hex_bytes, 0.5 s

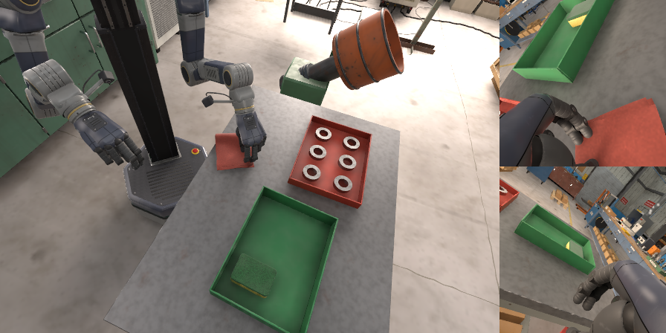R -255 528 374, 28 94 -20, 75 -34 -56, 28, tips 15 26 124, 23 68 125, 7 68 125, -10 40 66, -21 39 59. L 34 642 501, 1 100 -2, -41 2 91, 25, tips 15 -28 124, 24 -68 126, 6 -67 125, -10 -40 65, -21 -39 59. Camera 1511, 6 82 57, 100 -7 0

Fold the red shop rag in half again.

800800800800800800B6B80080080080080080080080080080080080080080080094688180080181DC6FB4F800800800800800800800800800800800800800800800
